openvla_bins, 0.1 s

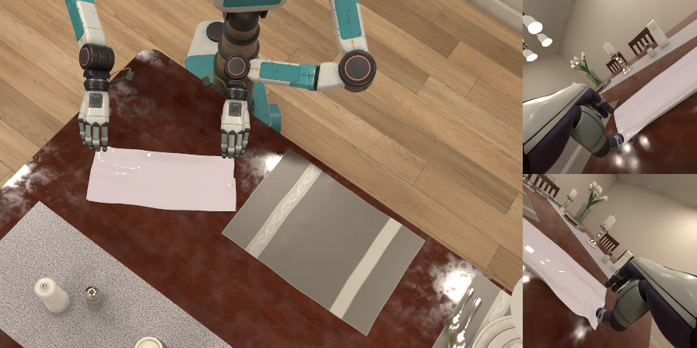R -429 -91 1626, -10 78 62, 10 63 -77, 41, tips 15 19 122, 21 76 123, 4 76 123, -13 76 120, -28 78 107. L -96 -73 1664, -11 78 62, -2 -62 78, 41, tips 15 -20 122, 21 -76 123, 4 -76 123, -12 -76 120, -27 -77 107. Camera 1557, 12 -40 -91

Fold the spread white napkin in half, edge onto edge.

130 127 122 132 121 119 158 128 125 128 128 131 128 128 131 128 128 131 128 128 131 128 127 126 122 129 135 138 155 128 131 128 128 125 128 128 125 128 128 125 128 128 126 127
